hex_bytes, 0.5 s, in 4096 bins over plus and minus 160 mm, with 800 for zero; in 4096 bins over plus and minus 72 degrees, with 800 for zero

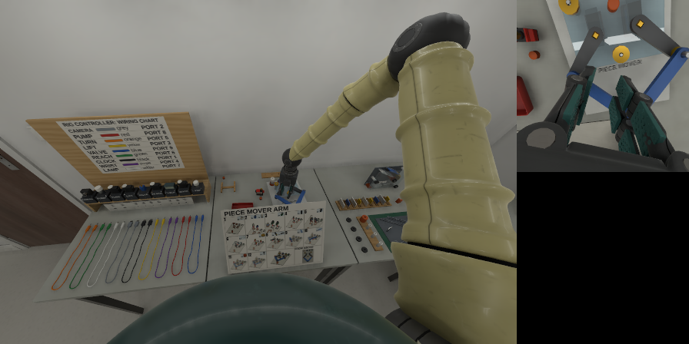R 147 718 575, 0 100 0, 94 0 -33, 30. Base. Head -5 45. Camera 838, 0 71 71, 100 0 0

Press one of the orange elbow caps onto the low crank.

70B34E87D7FD7FA668BC2800800800800800
